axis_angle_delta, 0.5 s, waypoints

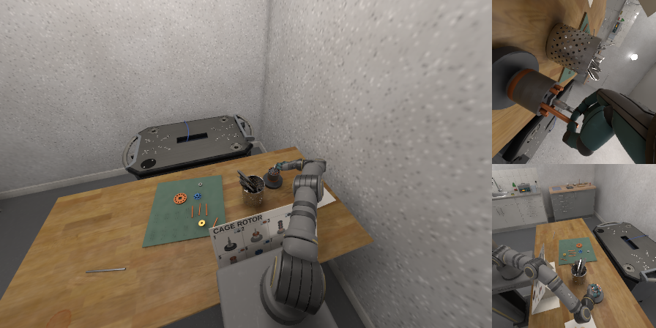R 599 -246 153, 90 13 -41, -13 99 2, 0, tips 14 31 90, 16 46 91, 5 38 52. Base. Camera 18 133 818, 67 -21 -71, -30 -95 0

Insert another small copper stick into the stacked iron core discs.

position: -0.4 0.1 -1.0; rotation: -0.08 -1.00 -0.01 3.8; thumb: 0.1 0.4 -0.2; index: 0.1 -0.4 -0.3; middle: 0.0 0.0 0.0
base: 0.0 0.0 0.0
